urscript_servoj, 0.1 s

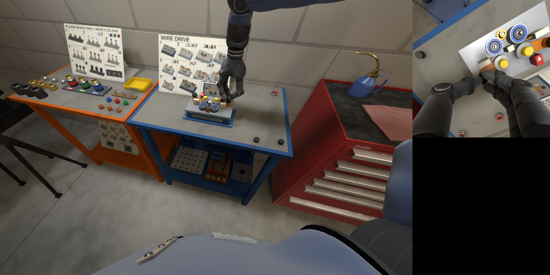R joints 119 35 -113 111 -77 20 125, 713 -160 118, 0 0 -100, 78 63 0, 1, tips 0 -9 173, 15 12 176, -15 16 177. Torso joints 605. Base. Camera 131 -10 536, 63 -4 -77, -7 -100 0
servoj([2.0808, 0.6054, -1.9658, 1.9405, -1.3389, 0.3481, 2.1867])
rq_move(254)
set_thumb([0.000, -0.009, 0.173])
set_index([0.015, 0.012, 0.176])
set_middle([-0.015, 0.016, 0.177])
set_torso([0.605])
set_base([0.000, 0.000, 0.0000])

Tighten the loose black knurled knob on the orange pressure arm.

servoj([2.1045, 0.5973, -2.0036, 1.9419, -1.3060, 0.3613, 2.5884])
rq_move(251)
set_thumb([0.000, -0.011, 0.174])
set_index([0.015, 0.014, 0.176])
set_middle([-0.015, 0.012, 0.176])
set_base([0.000, 0.000, 0.0003])
